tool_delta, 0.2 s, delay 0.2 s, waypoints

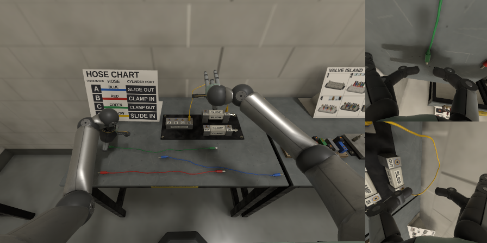R 149 487 608, 11 60 79, -15 -78 61, 44, tips 0 -37 136, 23 103 129, 0 25 131, -23 102 129. L -387 676 442, -38 92 8, 1 9 -100, 25, tips 0 22 129, 23 -103 129, 0 -21 130, -23 -102 129. Base. Camera 720, 0 75 66, 100 0 0

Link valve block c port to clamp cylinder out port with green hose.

R528445474507500497484t500512494i500500500m500496500r500500500 L499500500500500500501t500500500i500499499m500499500r500501501 B501500500
